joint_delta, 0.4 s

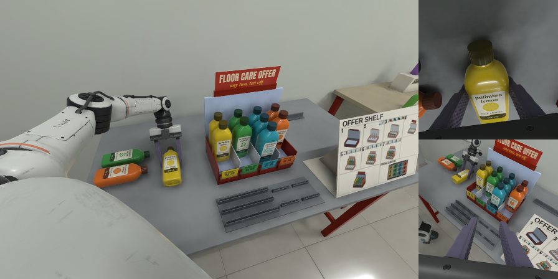R joints 105 45 -88 64 136 -83 -60, 573 -176 415, 7 74 -67, 99 -10 0, 44. L joints 71 53 -100 42 117 -89 32, 422 466 22, -31 -35 -88, 75 -66 0, 70. Torso joints 396. Base. Head 36 42. Camera 138 49 592, 60 44 -67, 59 -81 0

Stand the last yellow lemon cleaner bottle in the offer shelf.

R500501500501500500500500 L540541507572481478543490 B500500500 E500500
